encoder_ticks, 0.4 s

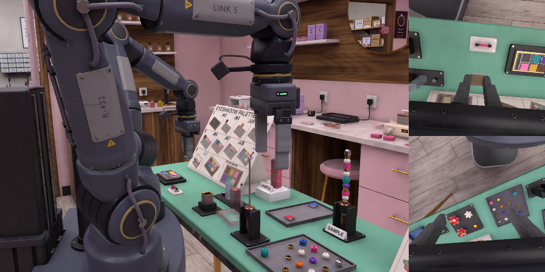R joints -36 -5 -15 105 -20 87 24, 322 -205 293, 0 0 -100, 0 100 0, 110. L joints -22 -11 -66 115 -28 58 -12, 228 474 135, 0 -1 -100, -34 94 -1, 21. Torso joints 530. Base. Camera 134 -828 451, 12 97 -19, 99 -12 -2
1638,1994,1883,3246,1823,3040,2320,110,1793,1925,1297,3359,1727,2708,1913,21,530,0,0,2048

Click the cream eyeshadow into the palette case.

1638,1993,1883,3246,1822,3041,2321,110,1623,1907,978,3259,1741,2703,1737,16,530,0,0,2048
